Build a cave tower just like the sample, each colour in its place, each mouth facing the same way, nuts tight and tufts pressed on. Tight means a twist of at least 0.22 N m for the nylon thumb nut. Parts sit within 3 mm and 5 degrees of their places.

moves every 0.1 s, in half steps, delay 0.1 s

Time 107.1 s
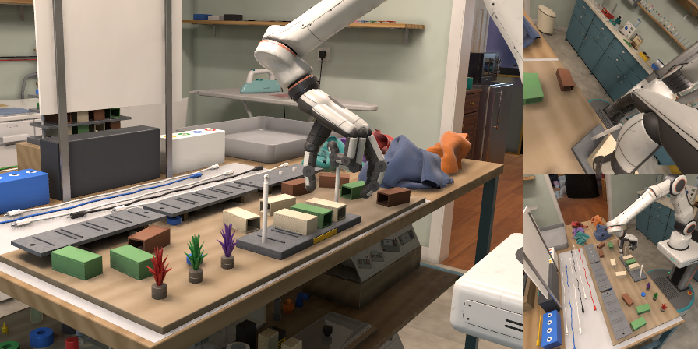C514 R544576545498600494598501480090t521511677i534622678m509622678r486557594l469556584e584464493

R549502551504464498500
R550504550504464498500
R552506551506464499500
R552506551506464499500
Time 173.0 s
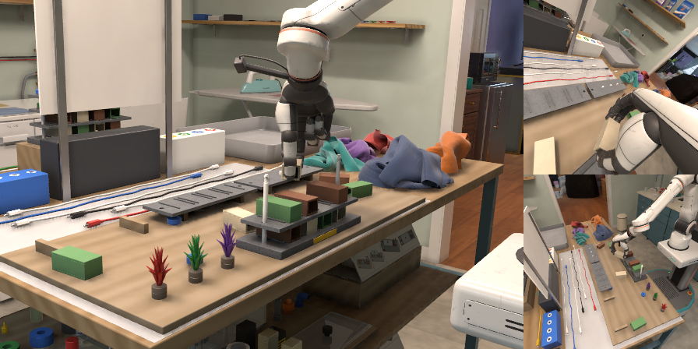C514 R518566544500600500504500600066t521524676i534610678m509611678r486560580l469559572e603452471

R515488476500464500500
R514494478500464500500
R513496479499464502500
R512498477499464502500
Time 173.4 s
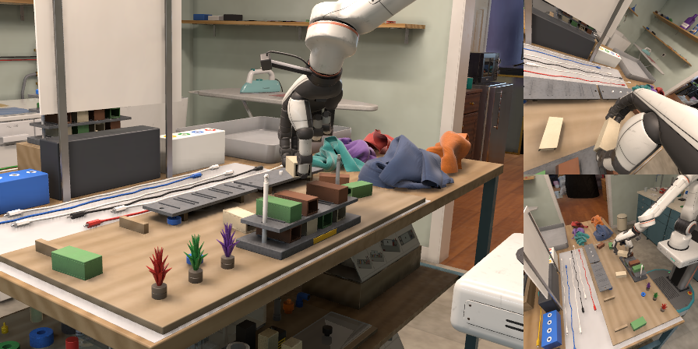C514 R520565539501600500475500597066t521524676i534610678m509611678r486560580l469559572e613451467

R512498477502464501500
R512498477500464500500
R514498478499464502500
R514498478499464502500
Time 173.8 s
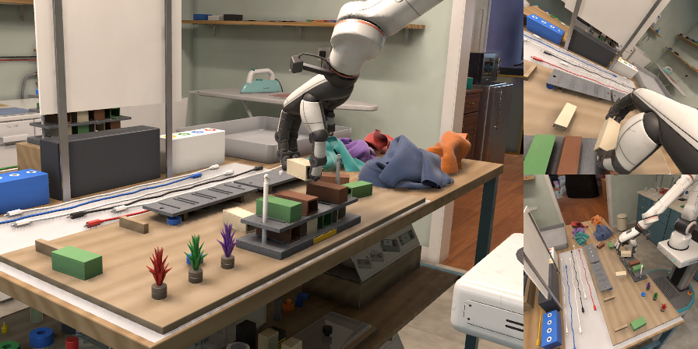C514 R523565534500600501449500586066t521524676i534610678m509611678r486560580l469559572e622450462

R515500476499464502500
R512510477497464500500
R511520478497466500500
R507528483499472502500
